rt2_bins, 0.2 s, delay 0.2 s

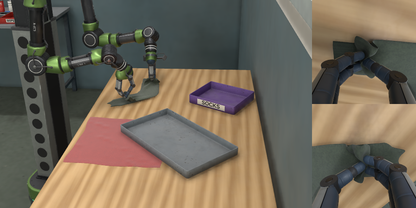R 406 -95 41, 1 0 -100, -66 -75 -1, 0, tips 0 -6 143, 12 7 145, -12 7 145. L 465 148 38, 1 0 -100, 27 -96 0, 0, tips 0 6 143, 12 -8 145, -12 -8 145. Base. Camera 1128 -1854 877, -28 86 -43, 96 29 -3

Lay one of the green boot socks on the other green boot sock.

0 128 128 128 128 128 128 255 128 128 128 128 128 128 128 128 128 128 128 128 128 128 128 255 128 128 128 128 128 128 128 128 128 128 128 128
